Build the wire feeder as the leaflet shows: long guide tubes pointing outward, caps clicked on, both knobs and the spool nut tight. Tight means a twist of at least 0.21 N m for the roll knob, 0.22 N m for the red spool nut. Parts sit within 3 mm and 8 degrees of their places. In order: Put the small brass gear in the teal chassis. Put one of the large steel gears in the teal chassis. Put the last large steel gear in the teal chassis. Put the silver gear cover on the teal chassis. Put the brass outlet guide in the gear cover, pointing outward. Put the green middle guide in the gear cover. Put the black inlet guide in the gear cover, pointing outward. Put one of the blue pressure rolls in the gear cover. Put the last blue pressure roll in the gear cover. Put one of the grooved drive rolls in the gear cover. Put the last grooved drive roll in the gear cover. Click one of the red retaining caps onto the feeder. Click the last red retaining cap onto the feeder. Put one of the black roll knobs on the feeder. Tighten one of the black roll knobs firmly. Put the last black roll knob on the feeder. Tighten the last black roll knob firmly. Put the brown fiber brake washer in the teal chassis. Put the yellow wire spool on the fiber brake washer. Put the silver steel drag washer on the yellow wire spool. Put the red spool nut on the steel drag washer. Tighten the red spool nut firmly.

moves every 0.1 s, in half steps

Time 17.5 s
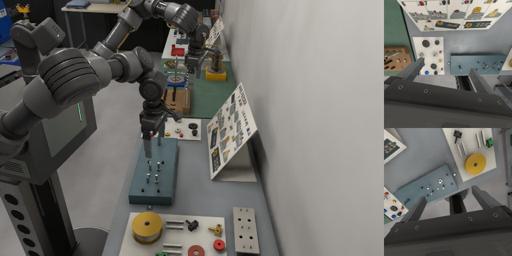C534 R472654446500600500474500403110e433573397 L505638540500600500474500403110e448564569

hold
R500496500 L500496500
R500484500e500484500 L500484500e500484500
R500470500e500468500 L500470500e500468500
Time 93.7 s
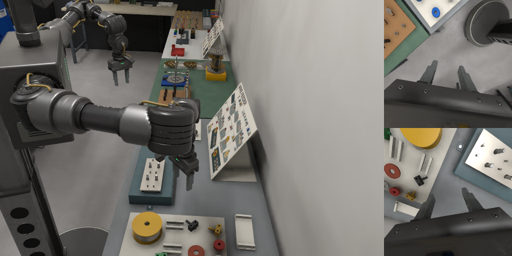C534 R496689439500600501442499581065e488596385 L414669598500600500422500437050e368584634

R543500463500536500497
R543500463498536499500
R543498463498536499497
R542498461500538500500
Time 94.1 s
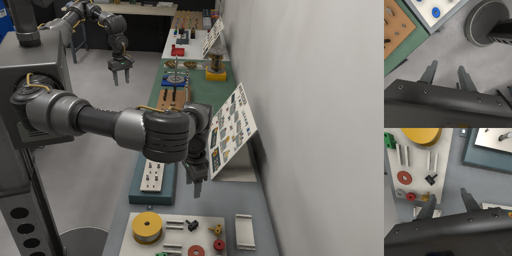C534 R504689432500600500463500593059e485597380 L414669598500600500422500437050e368584634

R542500461501538498496
R542502461501536498500
R541502463500536500497
R541500463500538500500e495496494
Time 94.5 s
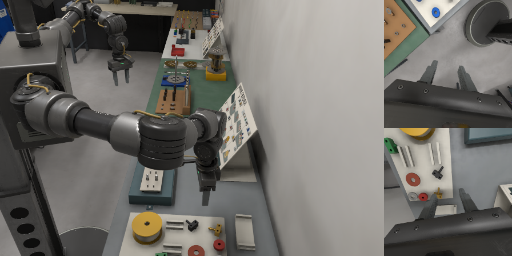C534 R514689423500600501493499600052e484598376 L414669598500600500422500437050e368584634

R543500463498538499497
R543504463498536499500
R542512461500536500500
R537532463500534500500
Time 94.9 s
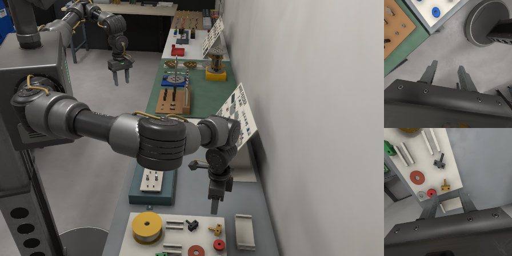C534 R522690416500600500518500598049e483599376 L413669598500600500422500437050e367585633

R530548470501528498500
R518556483501516498500
R509552492498506499503
R503544499
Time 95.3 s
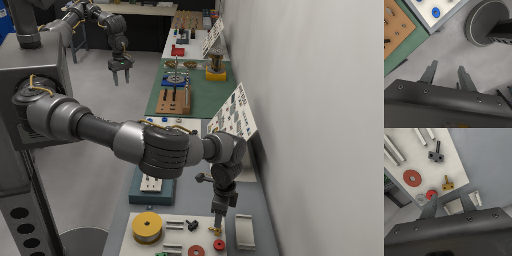C534 R527702411499600500531500595052e484605377 L414669598500600500422500437050e367585633

R500536500
R499530502501500498495
R500524500
R500514500
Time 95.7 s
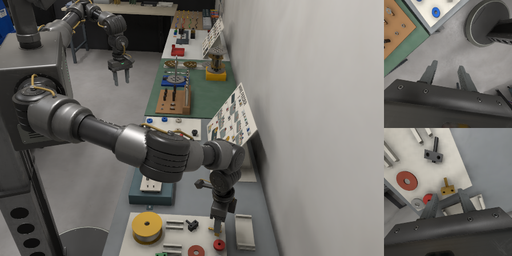C534 R527709411500600500531500595047e485609378 L414669598500600500422500437050e367585633

hold
hold
hold
hold
R500504500
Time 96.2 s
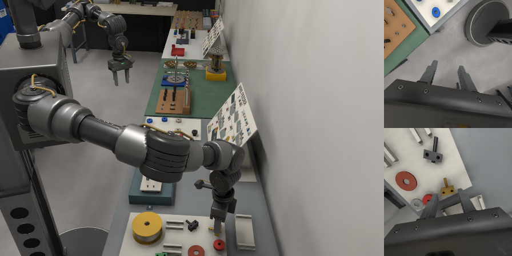C534 R527709412500600500531500595047e485610379 L414669598500600500422500437050e368585633

R500510500
R500516500
R500520500
R500520500
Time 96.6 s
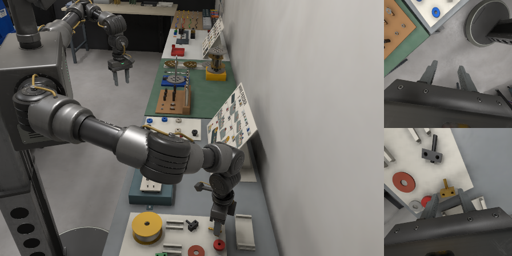C534 R527712412500600500531500595047e485612379 L414669598500600500422500437050e368585633

R500516500
R498514499
R498512499
hold
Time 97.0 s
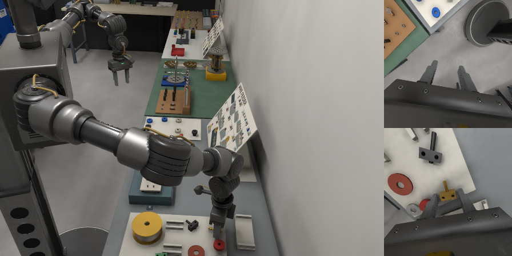C534 R527715412500600500531500595047e485614380 L414669598500600500422500437050e368585633

hold
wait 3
R500500500500500500494
hold
hold
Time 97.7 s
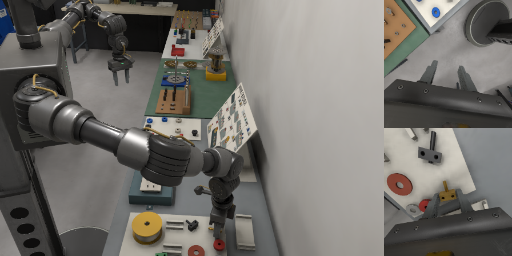C534 R527715412500600500531500595041e485614380 L414669598500600500422500437050e368585633

R500500500500500500494
hold
R500500500500500500494
hold
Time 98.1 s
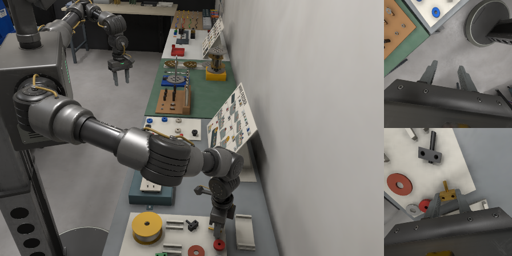C534 R527715412500600500531500595036e485614380 L414669598500600500422500437050e368585633

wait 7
R500488500
R500476500
R500462500
R498450499
